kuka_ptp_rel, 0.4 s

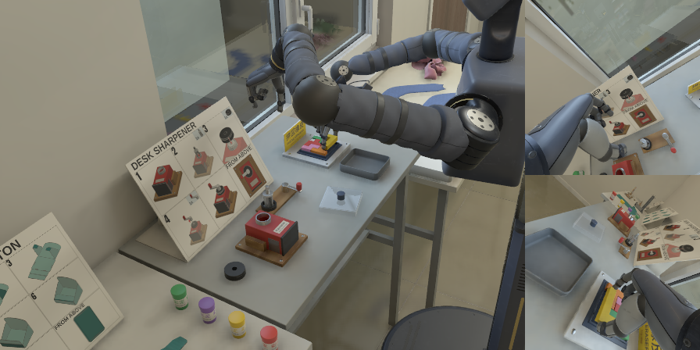R joints 66 55 -80 91 107 -55 -58, 523 -211 903, 3 1 -100, 14 99 2, 45, tips 15 5 125, 14 86 125, 6 45 63, -10 42 56, -22 42 51. L joints 118 34 -102 100 80 -73 67, 581 102 1174, 0 0 -100, -100 4 0, 39, tips 15 -10 125, 15 -83 126, 6 -44 74, -10 -40 66, -21 -40 59. Torso joints 731. Base. Camera -20 1270 1832, 40 -73 -55, -90 -43 -8

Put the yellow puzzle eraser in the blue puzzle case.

R: PTP_REL {A1 -0.50, A2 0.39, A3 -0.11, A4 0.56, A5 -0.60, A6 0.75, A7 -0.10}
R: GRIP(30.2)
R: SET_thumb({thumb_x -0.7, thumb_y 0.5, thumb_z -0.9})
L: PTP_REL {A1 -0.03, A2 0.00, A3 -0.01, A4 -0.06, A5 0.00, A6 0.03, A7 -0.05}
L: GRIP(38.3)
